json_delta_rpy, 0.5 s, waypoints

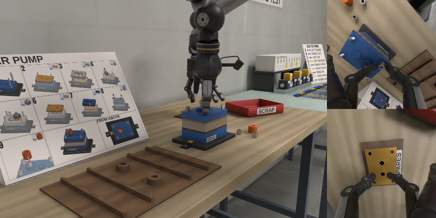R 644 -237 69, 0 1 -100, -100 1 0, 24, tips 0 -22 145, 23 103 129, 0 20 147, -23 102 129. L 415 53 119, 9 -10 -99, -60 79 -14, 17, tips 0 18 146, 23 -103 128, 0 -16 145, -23 -104 128. Base. Camera -32 737 287, 65 -73 -21, -75 -66 -1

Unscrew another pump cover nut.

{"right": {"position": {"x": 0.1, "y": -0.4, "z": 0.1}, "thumb": {"thumb_x": 0.0, "thumb_y": -0.9, "thumb_z": 0.1}, "index": {"index_x": 0.0, "index_y": -0.1, "index_z": 0.1}, "middle": {"middle_x": 0.0, "middle_y": 0.4, "middle_z": -0.1}, "ring": {"ring_x": 0.0, "ring_y": -0.1, "ring_z": 0.1}}, "left": {"position": {"x": 2.2, "y": 1.2, "z": -4.3}, "rotation": {"roll": 8.2, "pitch": -2.5, "yaw": -63.2}, "grip": 0.17, "thumb": {"thumb_x": 0.0, "thumb_y": 3.2, "thumb_z": -1.0}, "index": {"index_x": 0.0, "index_y": 1.0, "index_z": 1.0}, "middle": {"middle_x": 0.0, "middle_y": -2.0, "middle_z": 1.0}, "ring": {"ring_x": 0.0, "ring_y": 1.0, "ring_z": 1.0}}, "base": {"forward": 0.0, "left": -0.1, "turn_left": 0.0}}
